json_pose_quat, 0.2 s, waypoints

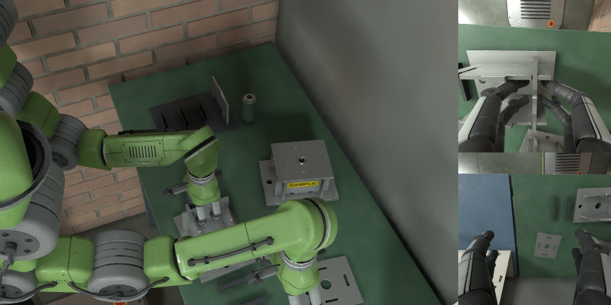R 457 -326 242, 0 0 -100, 0 100 0, 126, tips 18 -74 147, 18 74 147, -18 74 147, -18 -74 147. L 407 -3 72, 0 0 -100, 1 100 0, 17, tips 19 17 146, 18 -16 146, -18 -16 146, -18 17 146. Base. Camera 184 -658 1223, 24 55 -80, 92 -39 1
{"right": {"position": [0.457, -0.326, 0.242], "rotation": [0.001, 0.000, -1.000, 0.000], "gripper": 0.126, "thumb": [0.018, -0.074, 0.147], "index": [0.018, 0.074, 0.147], "middle": [-0.018, 0.074, 0.147], "ring": [-0.018, -0.074, 0.147]}, "left": {"position": [0.407, -0.003, 0.072], "rotation": [0.000, -0.003, -1.000, -0.001], "gripper": 0.017, "thumb": [0.019, 0.017, 0.146], "index": [0.018, -0.016, 0.146], "middle": [-0.018, -0.016, 0.146], "ring": [-0.018, 0.017, 0.146]}, "base": [0.000, 0.000, 0.000]}

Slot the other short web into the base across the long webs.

{"left": {"position": [0.407, -0.002, 0.072], "gripper": 0.020, "thumb": [0.019, 0.018, 0.146], "index": [0.018, -0.018, 0.146], "middle": [-0.018, -0.018, 0.146], "ring": [-0.018, 0.018, 0.146]}}
